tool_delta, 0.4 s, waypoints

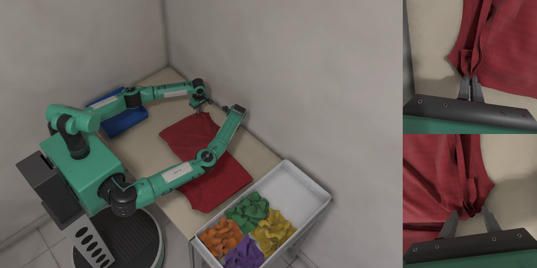R 138 1510 1163, -25 97 0, 73 20 65, 50. L -17 1503 1344, 0 100 0, -77 0 -64, 4. Base. Camera 1543, 0 79 61, 100 0 0

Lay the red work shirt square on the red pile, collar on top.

R500504497500500500501 L500500500500499499498 B500500500
